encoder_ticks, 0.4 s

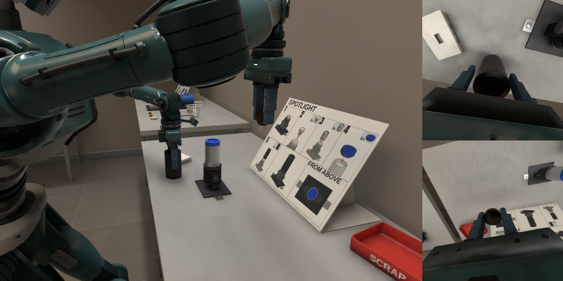R joints 106 36 -88 85 -78 102 -129, 504 -181 292, 0 0 -100, 0 100 0, 34. L joints 72 55 -88 119 -105 84 61, 381 208 58, 0 0 -100, -6 -100 0, 74. Torso joints 386. Base. Camera 209 -683 419, 32 90 -30, 94 -33 0
3249,2455,1049,3012,1158,3212,575,34,2866,2669,1051,3400,852,3005,2747,74,386,0,0,2048

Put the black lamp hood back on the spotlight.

3249,2455,1049,3013,1158,3212,575,28,2865,2673,1051,3402,851,3004,2746,31,386,0,0,2048
